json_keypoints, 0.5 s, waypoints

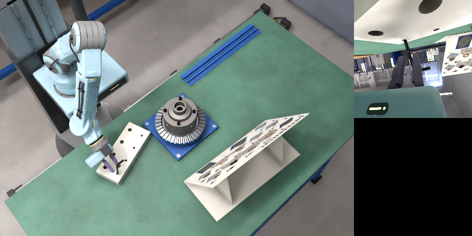R 553 -110 72, 79 3 -61, -4 100 0, 17. Base. Camera 1176 -290 1453, -39 30 -87, 66 75 -4
{"arm": {"points": [458.8, -113.2, 145.5, 554.0, -128.2, 71.7, 552.7, -91.0, 71.8]}, "base": [0.0, 0.0, 0.000]}

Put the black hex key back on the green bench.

{"arm": {"points": [460.6, -120.2, 145.8, 555.5, -132.9, 71.7, 554.0, -99.7, 71.5]}, "base": [0.0, 0.4, 0.000]}
